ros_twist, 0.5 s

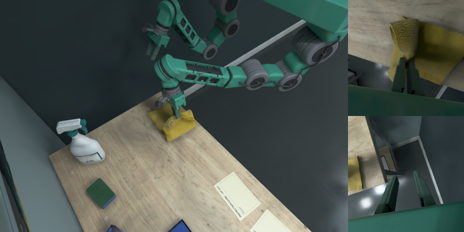R 420 -303 1017, 49 -6 -87, -9 -100 1, 36. L 517 40 951, 2 28 -96, -9 -96 -28, 7. Camera 848 433 1684, -36 -45 -82, -78 62 0

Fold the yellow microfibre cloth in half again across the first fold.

right_twist: {linear: {x: 0.000, y: 0.000, z: 0.000}, angular: {x: 0.00, y: 0.00, z: 0.00}}
right_gripper: {position: 0.036}
left_twist: {linear: {x: -0.010, y: -0.100, z: -0.065}, angular: {x: 0.18, y: -0.03, z: 0.00}}
left_gripper: {position: 0.005}
